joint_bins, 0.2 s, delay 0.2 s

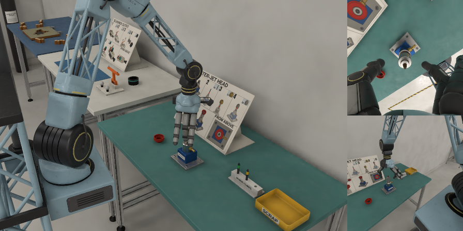R joints -41 26 -30 120 20 39 126, 583 153 963, -1 0 -100, -61 -79 1, 98, tips 0 -66 176, 30 124 157, 0 55 178, -30 125 157. Torso joints 506. Camera -50 -953 1734, 40 78 -48, 89 -46 0

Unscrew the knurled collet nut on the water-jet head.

130 131 130 129 131 125 126 112 128 132 128 128 128 128 128 122 128 128 128 128 128
